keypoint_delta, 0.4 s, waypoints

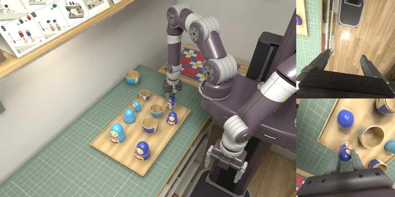R 134 983 1021, 0 100 0, -98 0 -21, 34. L 256 772 446, 0 100 0, 84 0 -55, 94. Base. Camera 1071, 0 69 72, 100 0 0

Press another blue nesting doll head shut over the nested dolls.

R500511500467501493534500508 L500500500500500500500500500 B500500500
